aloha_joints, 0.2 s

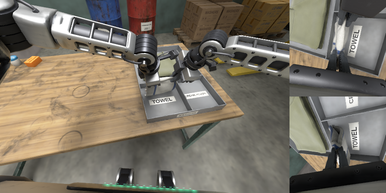R joints 82 44 -87 106 -104 64 139, 494 -106 127, 31 32 -90, -90 -20 -38, 8. L joints 99 17 -106 103 -111 64 13, 472 -19 130, 42 -17 -89, -90 -20 -38, 8. Torso joints 397. Base. Head 3 52. Camera 116 4 463, 62 3 -78, 5 -100 0
[1.728, 0.298, -1.856, 1.803, -1.935, 1.117, 0.227, 0.07, 1.439, 0.773, -1.525, 1.852, -1.813, 1.113, 2.417, 0.07, 0.397, 0.000, 0.000, 0.000, 0.050, 0.899]

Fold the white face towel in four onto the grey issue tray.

[1.746, 0.291, -1.848, 1.777, -1.894, 1.136, 0.173, 0.04, 1.439, 0.771, -1.510, 1.838, -1.796, 1.104, 2.418, 0.05, 0.397, 0.000, 0.000, 0.000, 0.048, 0.899]
